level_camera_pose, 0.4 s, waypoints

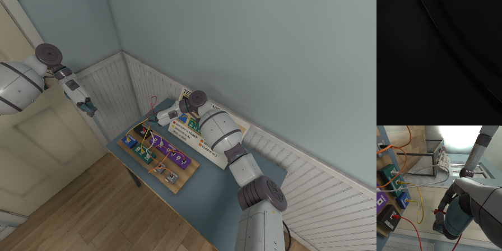R -156 666 561, -72 50 48, -62 -13 -78, 0, tips 26 43 133, 27 70 136, 9 56 79. L -440 608 526, 0 100 0, -82 0 57, 10, tips 24 -37 133, 26 -79 136, 8 -55 93. Base. Camera 910, 3 80 61, 100 -3 0
R461666390428550548438487422000t500500500i500500500m500500500 L390652382500600500418500557010t500500500i500500500m500500500 B500500500

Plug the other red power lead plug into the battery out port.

R459692390434553553434491426000t500509496i502491495 Lm500500501
